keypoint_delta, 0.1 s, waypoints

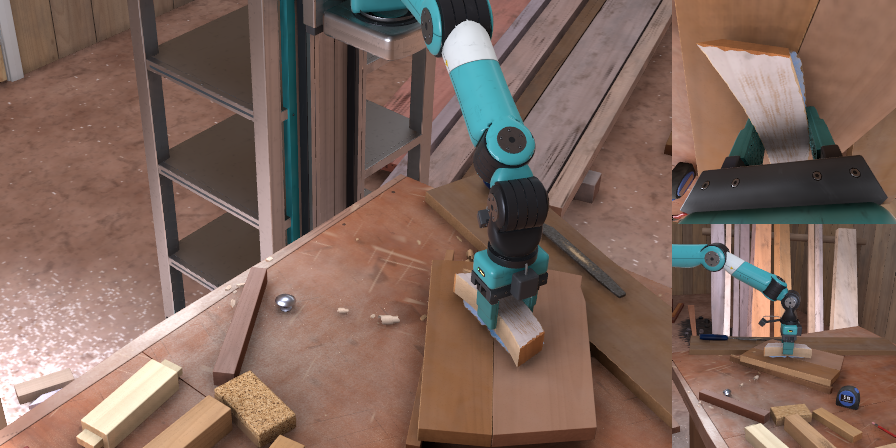R 245 1064 1229, 0 100 0, 91 0 42, 50. Camera 1137, 0 60 80, 100 0 0

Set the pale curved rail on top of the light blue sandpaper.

R500504500485499493514500506
